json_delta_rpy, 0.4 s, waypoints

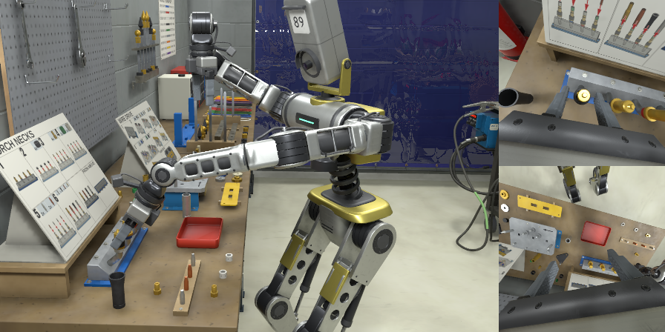R 390 -125 397, -1 0 -100, 4 100 0, 92. L 700 70 104, 51 -27 -82, -46 -89 0, 47. Base. Camera 940 1171 618, -46 -84 -29, -88 47 1

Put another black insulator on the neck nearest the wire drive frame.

{"right": {"position": {"x": 19.8, "y": -52.0, "z": -41.3}, "rotation": {"roll": 0.4, "pitch": 3.9, "yaw": -24.9}, "grip": 0.39}, "left": {"position": {"x": -10.0, "y": 4.0, "z": 45.9}, "rotation": {"roll": 1.4, "pitch": 2.3, "yaw": 0.0}}, "base": {"forward": -0.1, "left": 0.0, "turn_left": 0.0}}
